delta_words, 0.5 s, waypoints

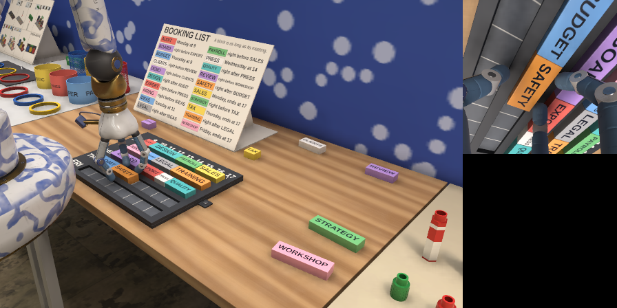R -240 480 903, 8 100 5, 68 -9 73, 49, tips 0 -44 147, 23 14 146, -22 13 147. Base. Camera 514, 0 44 90, 100 -1 0

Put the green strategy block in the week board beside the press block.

R right 30 up 37 near 15t500501500i499500499m500500500 B500500500
